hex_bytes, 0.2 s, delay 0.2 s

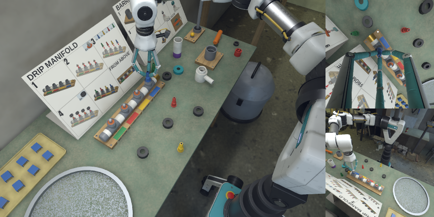R -56 707 669, 0 100 0, -16 0 -99, 14, tips 0 -14 199, 12 7 199, -11 7 199. Base. Camera 827, 1 82 57, 100 -1 0

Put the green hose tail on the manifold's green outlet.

7EB6358267FC802883DA0800800800800800800800800800800800800
